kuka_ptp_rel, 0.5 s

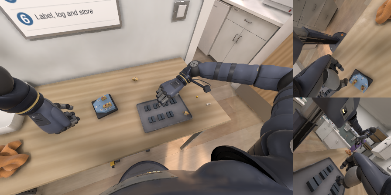R joints 74 64 -96 103 -31 63 73, 390 -165 78, -7 48 -88, -41 79 46, 11, tips 15 28 124, 16 65 126, 6 43 75, -10 40 66, -21 39 60. L joints 107 64 -95 139 -76 80 67, 368 187 192, 62 -24 -75, 77 1 64, 14, tips 15 -27 124, 15 -67 126, 7 -43 73, -10 -40 66, -21 -39 60. Torso joints 730. Base. Camera 120 -19 552, 56 -15 -81, -26 -97 0

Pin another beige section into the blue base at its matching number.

R: PTP_REL {A1 9.86, A2 -5.97, A3 -4.95, A4 -2.62, A5 -16.25, A6 23.41, A7 6.59}
R: GRIP(10.8)
L: GRIP(13.8)
